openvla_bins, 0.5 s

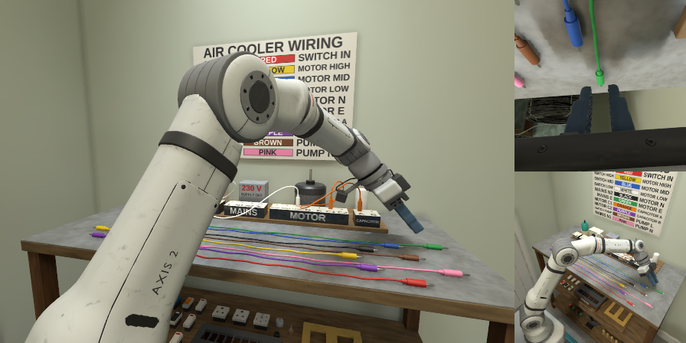R 352 120 573, 62 78 -6, 25 -13 96, 17. Camera 248, 0 -99 -14

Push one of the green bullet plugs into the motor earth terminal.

141 140 126 127 128 128 40
